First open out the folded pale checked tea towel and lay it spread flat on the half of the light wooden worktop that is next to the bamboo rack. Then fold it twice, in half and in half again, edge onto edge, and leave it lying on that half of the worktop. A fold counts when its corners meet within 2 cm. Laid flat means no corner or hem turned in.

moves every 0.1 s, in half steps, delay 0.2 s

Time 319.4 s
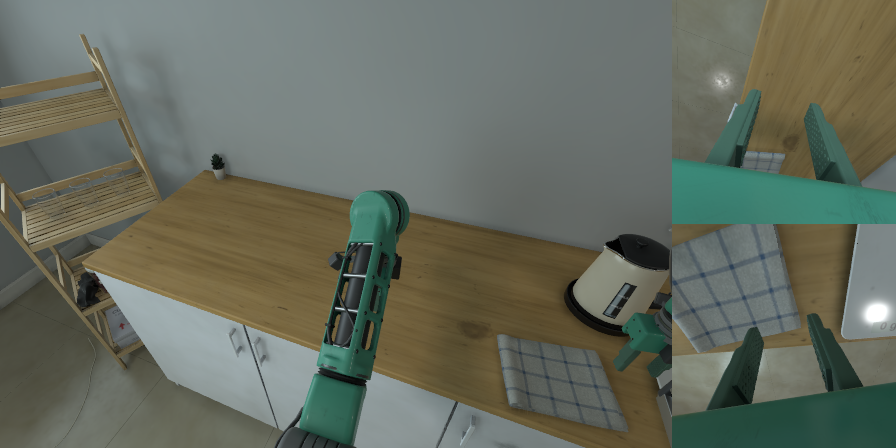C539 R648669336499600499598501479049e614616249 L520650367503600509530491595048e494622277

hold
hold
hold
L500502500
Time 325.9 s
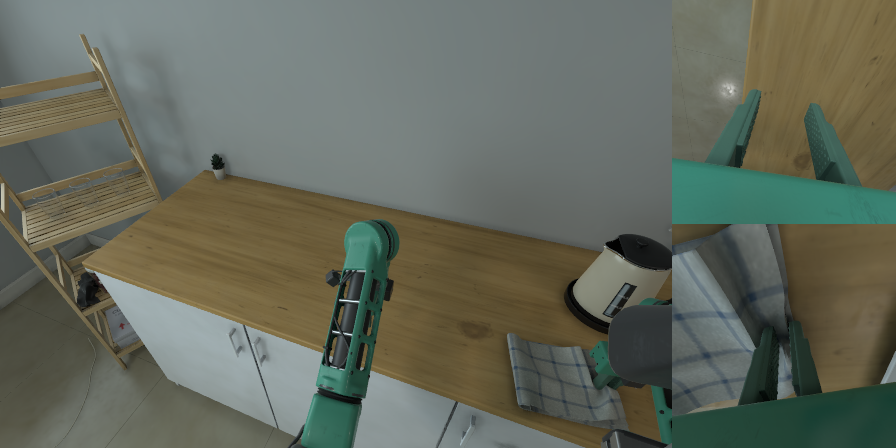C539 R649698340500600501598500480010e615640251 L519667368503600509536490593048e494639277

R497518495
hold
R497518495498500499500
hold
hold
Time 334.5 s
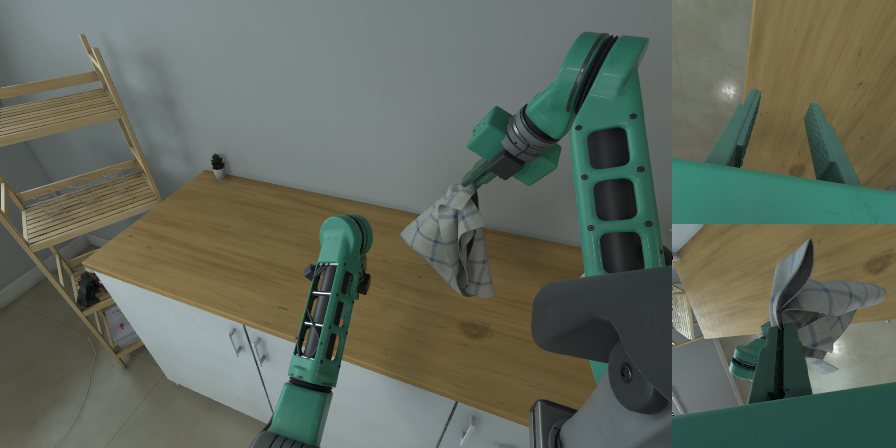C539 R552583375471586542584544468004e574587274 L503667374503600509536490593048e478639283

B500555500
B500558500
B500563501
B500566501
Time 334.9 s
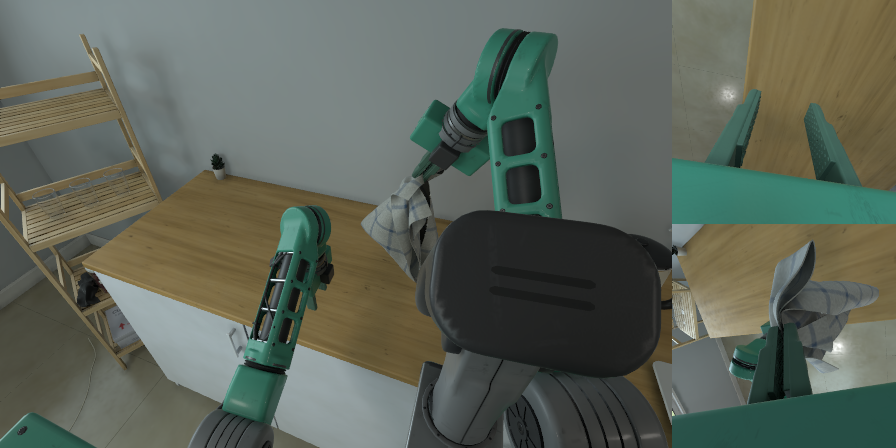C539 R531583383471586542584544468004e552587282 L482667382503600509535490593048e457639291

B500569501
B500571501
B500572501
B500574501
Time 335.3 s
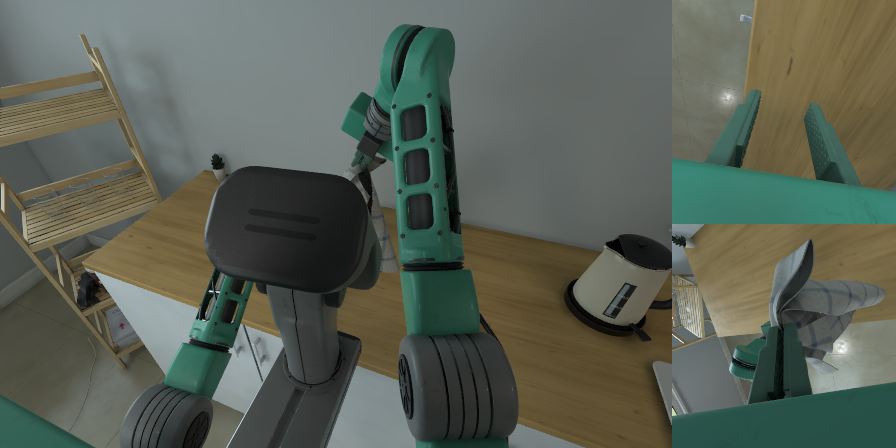C539 R503583393471586542584544468004e525587293 L454667392503600509535490593048e430639302

B501575501
B501575500
B500575500
B500574501
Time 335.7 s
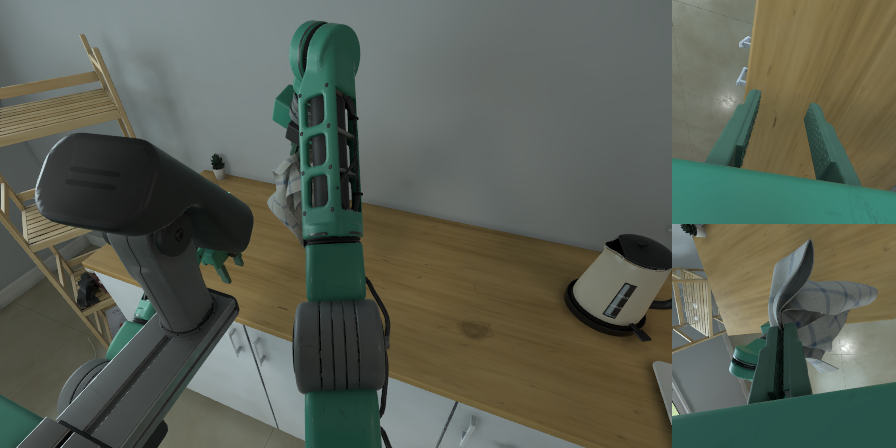C539 R474583405471586542584544468004e496587304 L425667404503600509535490593048e400639313

B500572501
B500570501
B500567501
B500564501
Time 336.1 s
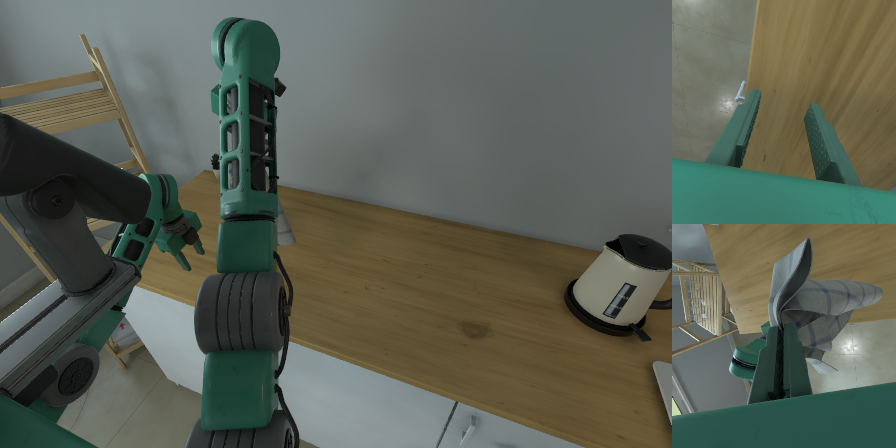C539 R447583415471586542584544468004e473587313 L398667413503600509535490593048e378639321

B500561500
B500556500
B500552501
B500547501
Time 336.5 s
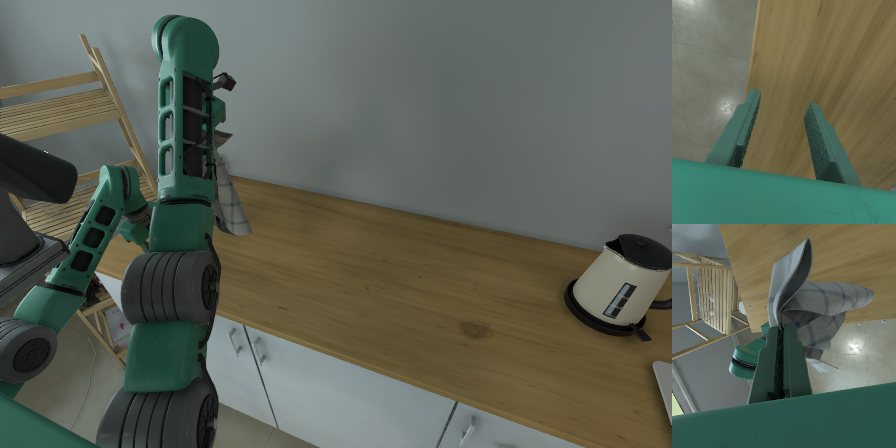C539 R419583425471586542584544469004e442587325 L370667424503600509535490593048e346639333

B500542500
B500536500
B500531500
B500525501
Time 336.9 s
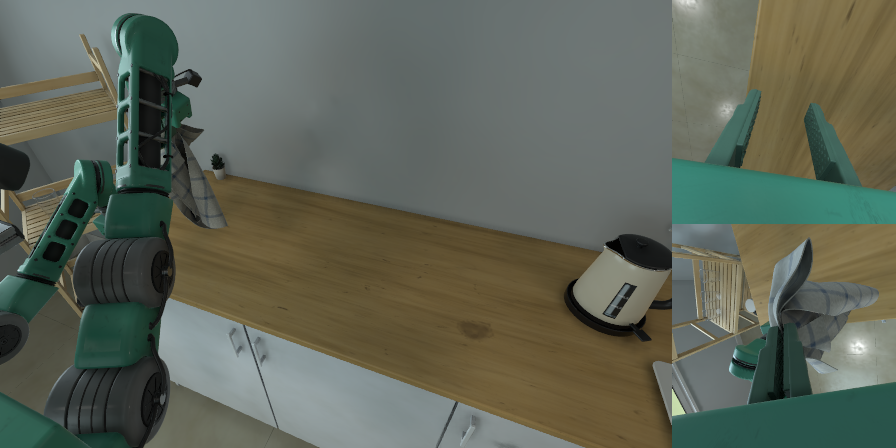C539 R402583432471586542584544469004e424587331 L353667430503600509535490593048e329639339

B500518501
B500511500
B500505500
hold
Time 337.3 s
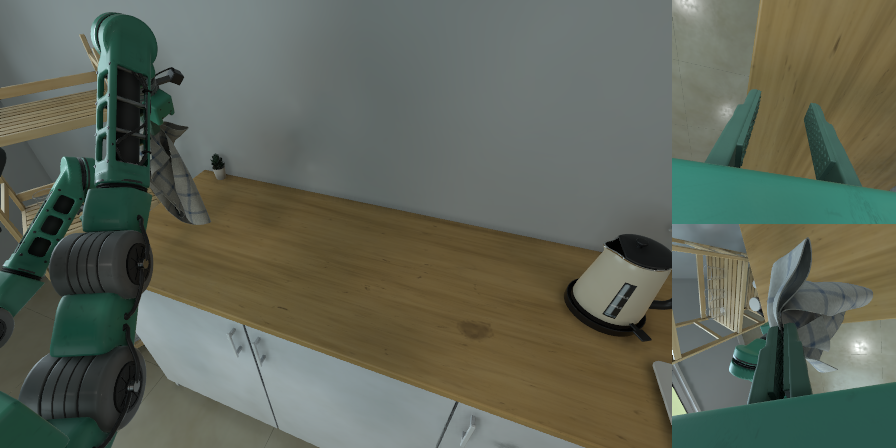C539 R394583434471586542584544469004e418587334 L345666433503600509534490593048e322639342

hold
hold
hold
hold
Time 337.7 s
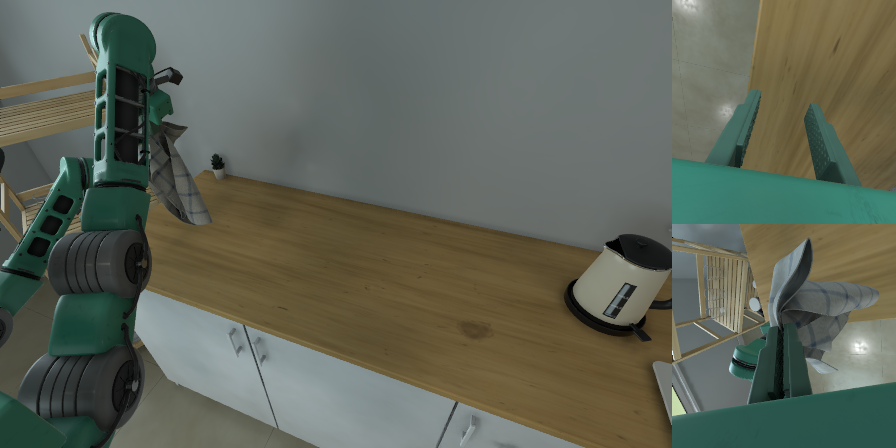C539 R394583434471586542584544469004e416587334 L345667433503600509534490593048e321639342

R511530499
R523562500499500502500
R531592499496500502500
R534598499
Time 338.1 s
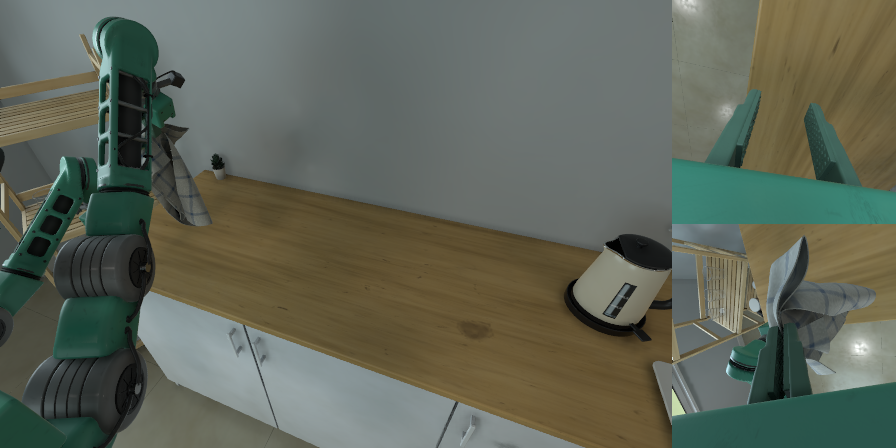C539 R395587434471586542584544469004e417590334 L345667433503600509534490593048e321639342

R537608498496498499500
R537606498
R538602500497500500500
R540604498496500502500
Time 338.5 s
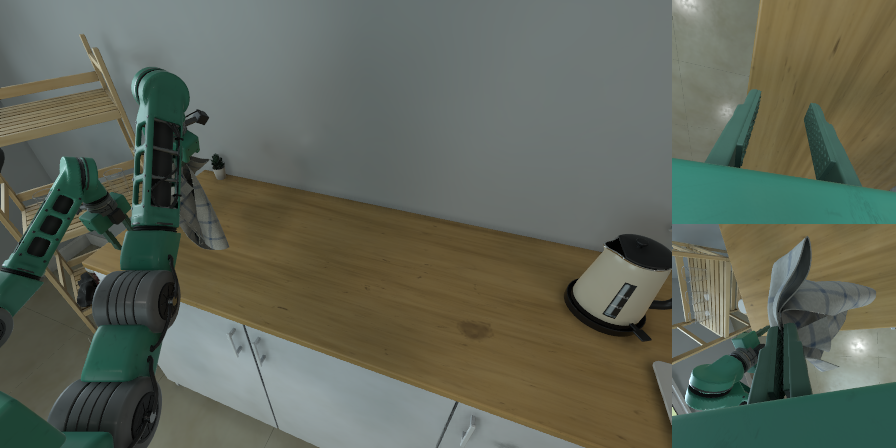C539 R403610434470587540584544469004e421614335 L345667433503600509534490593048e321639342

R547600489493498502500
R556592480493496502500
R563586475493496502500
R566584471492496504500
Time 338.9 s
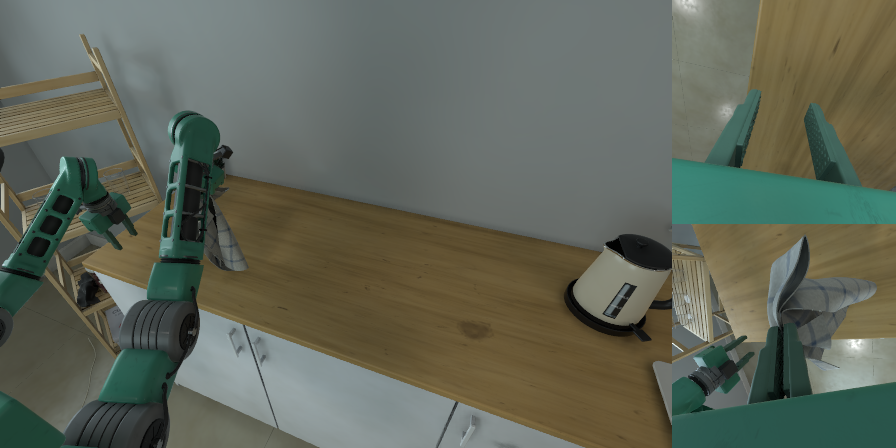C539 R413631432469588537584544468004e427630331 L345667433503600509534490593048e321639342

R567582469490496503500
R569582467490496503500
R569582467490496503500
R570580466492496504500e531530471 Le500502500
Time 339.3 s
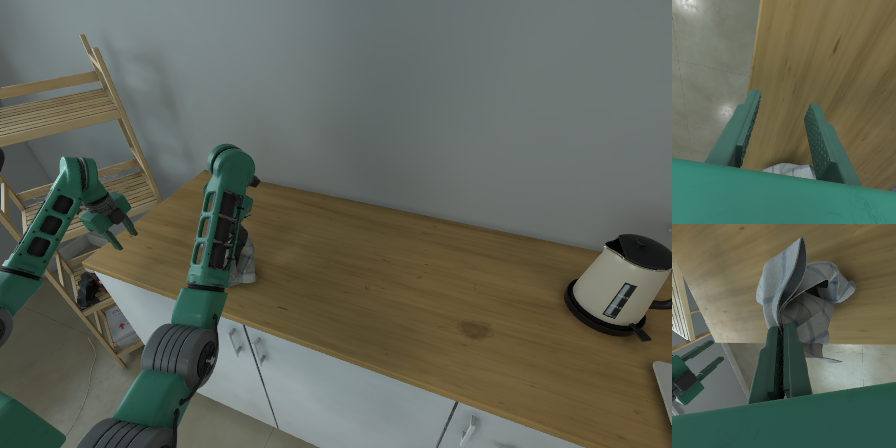C539 R427649425466589531584543468004e434640326 L345667433503600509534490593048e321639342

R571578464492496504500
R572576460493496502500
R572574460493496502500
R573572458493498502500
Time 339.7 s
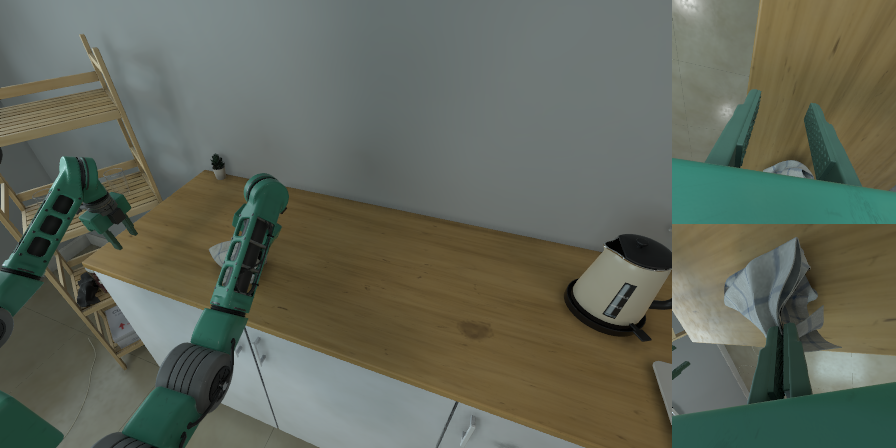C539 R441663419463589525584544468004e438645321 L345667433503600509534490593048e321639342

R573570458493498502500
R575570457492496501500
R578564459491496498500
R580562463492498497500
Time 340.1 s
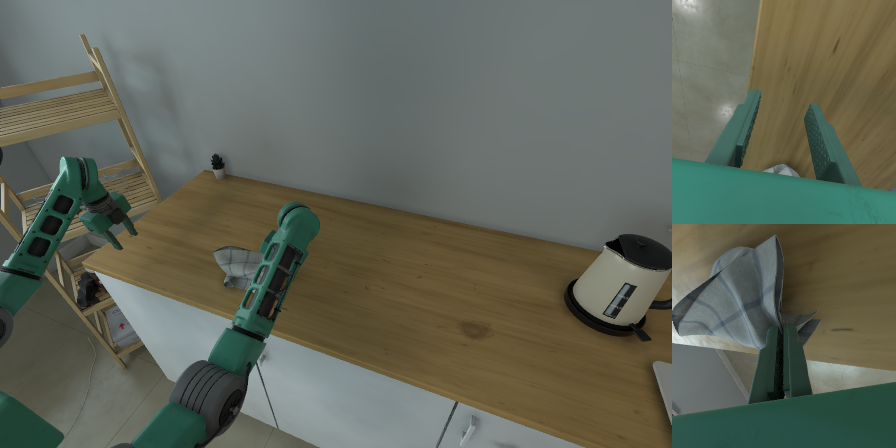C539 R458680408461590519584544468004e446652314 L345667433503600509534490593048e321639342

R562556485494498495500
R541554509
R522540524498500496500
R510528523
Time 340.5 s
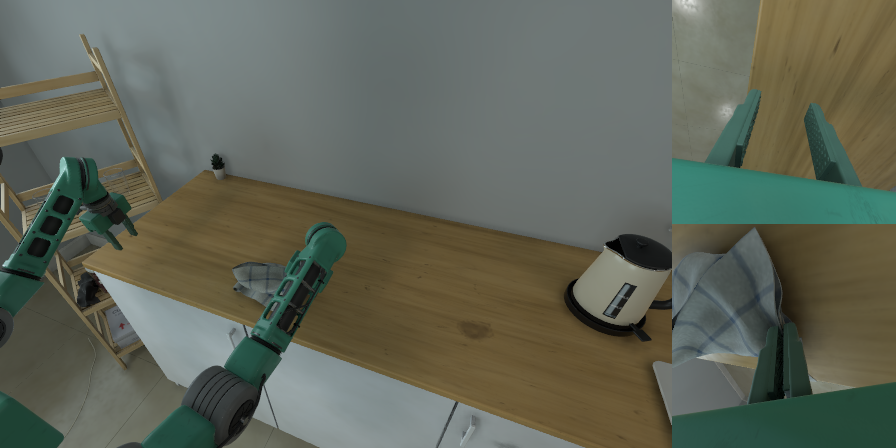C539 R471693405462591514585541467004e451652314 L345667433503600509534490593048e321639342

R502514514
hold
hold
R498504499
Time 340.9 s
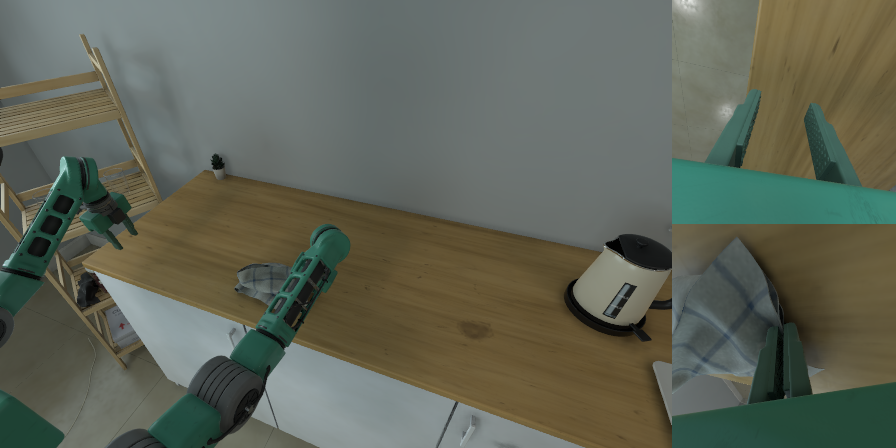C539 R473696408463592514586539467004e451651316 L345667433503600509534490593048e321639342

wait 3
R500500497500500500505
R501496498500500500519
R505488497
R511474496500500500536
R519448489
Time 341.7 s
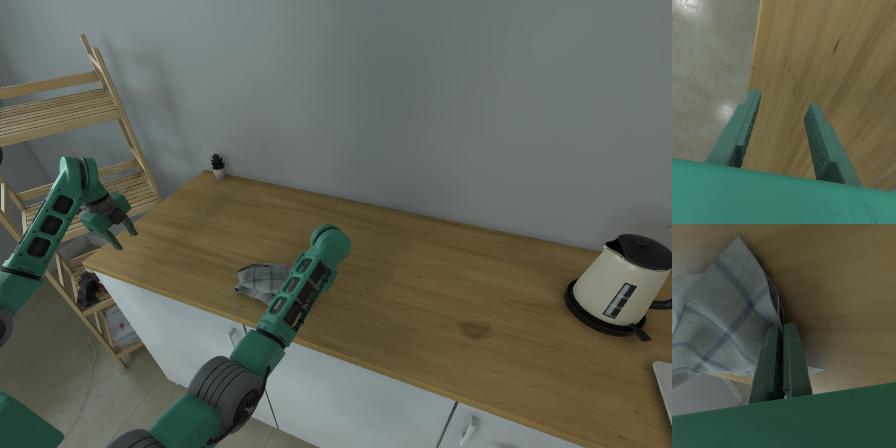C539 R473695407463592514586540467004e452650316 L345667433503600509534490593048e321639342

R522432484500496497535
R517448485502472491500
R505474487505444487521
R499488489508432483500
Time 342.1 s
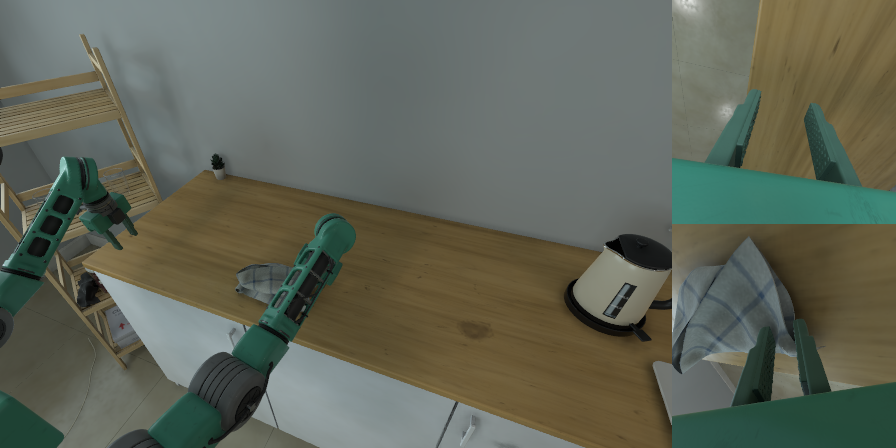C539 R477684404465593512589537474031e454645317 L345667433503600509534490593048e321639342

R497492488509430482505
R498492486508430481500
R498492486508428481500
R497494488508428481500
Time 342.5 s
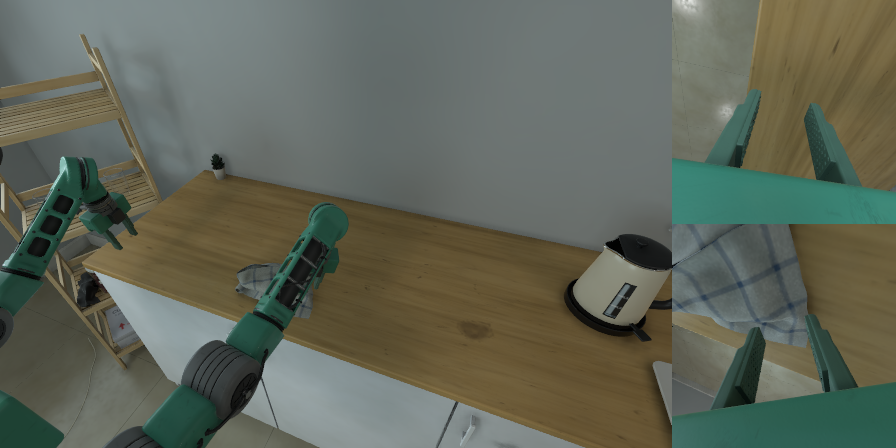C539 R477682402472596503595527518044e452641318 L345667433503600509534490593048e321639342

R497494488508428481500
R497494485506430482500
R498494486508432483503
R499494489507440485500
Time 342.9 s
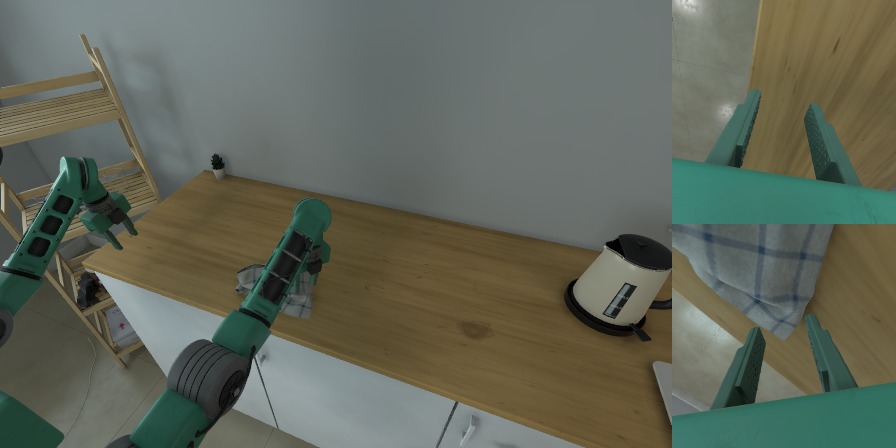C539 R476680399488599498571510570044e446638316 L345667433503600509534490593048e321639342

R497494490505450487500
R499496494503464490500
R500498497502476494500
R498498499502486497500
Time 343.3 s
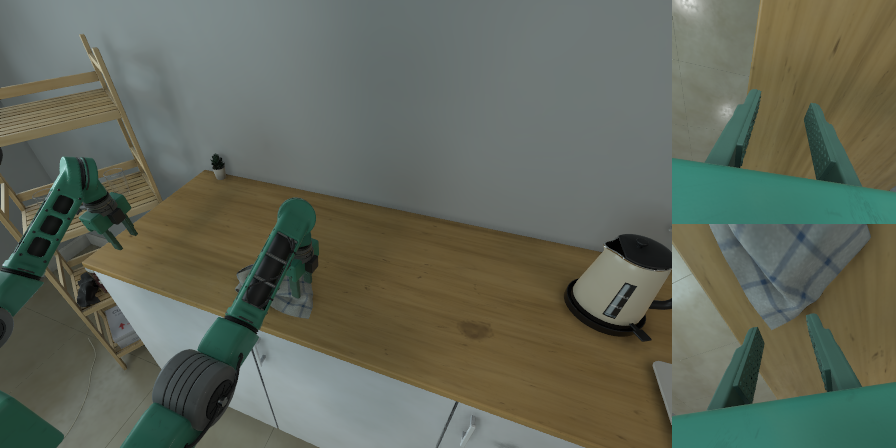C539 R476679397498600499543502590047e443639313 L345667433503600509534490593048e321639342

hold
R500500500500500500500
hold
R501504498
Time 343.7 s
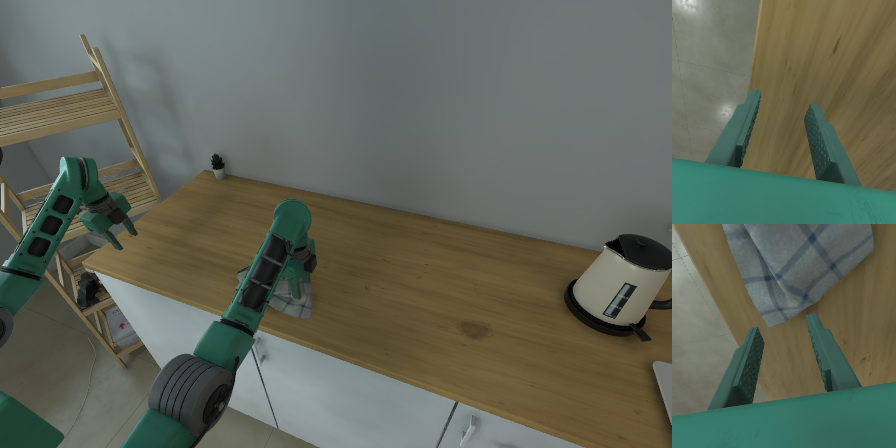C539 R476679397500600500535500593047e442640312 L345667433503600509534490593048e321639342

R502516491500496500500
R503534480500490500500
R505556468500484500500
R507566465500480500500
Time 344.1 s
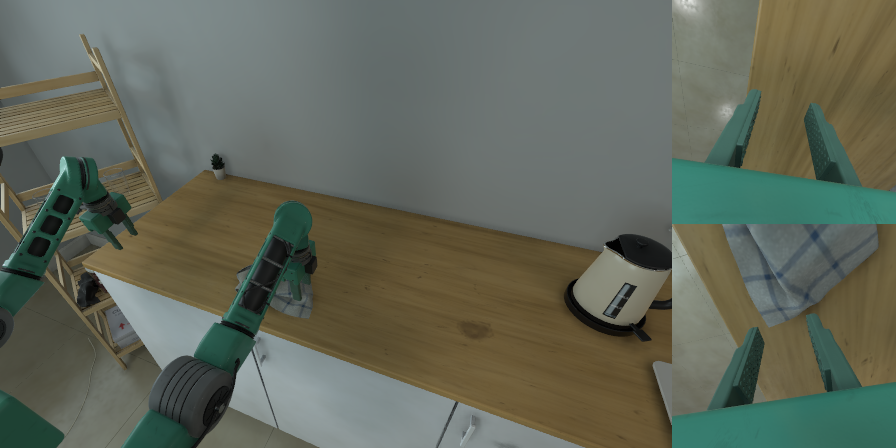C539 R476682395500600500532500595047e441642310 L345667433503600509534490593048e321639342

R507564472500484500500
R505552484500492500500
R501538493500496500500
R498524499
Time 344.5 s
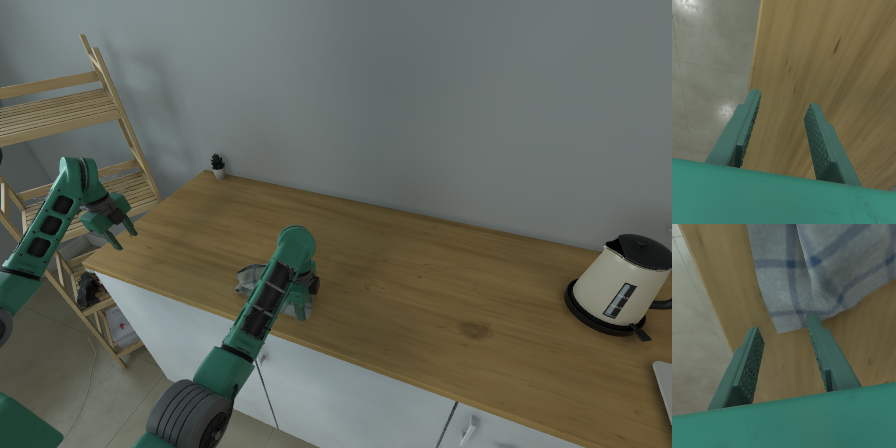C539 R477695389500600500522500598047e440650304 L345667433503600509534490593048e321639342

hold
R498510499
hold
R500510497497500500493
hold
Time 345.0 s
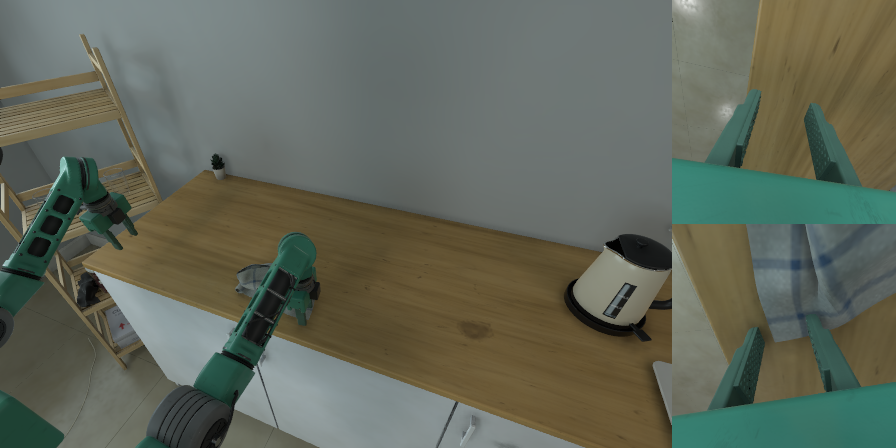C539 R478697389500600501521499598047e440651303 L345667433503600509534490593048e321639342

hold
hold
R498508496499500502493
hold
R498508496498502499490
